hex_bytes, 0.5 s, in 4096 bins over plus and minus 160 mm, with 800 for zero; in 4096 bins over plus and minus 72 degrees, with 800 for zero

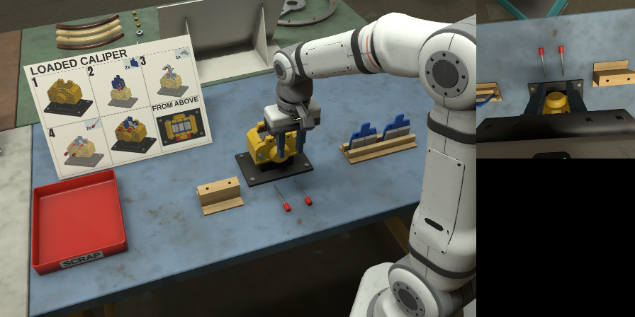R 92 688 727, 0 100 -1, -95 0 -31, 34. Base. Camera 1661, -3 70 71, 100 4 0

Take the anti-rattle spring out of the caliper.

35E7DF7C8800800800AFF800800800
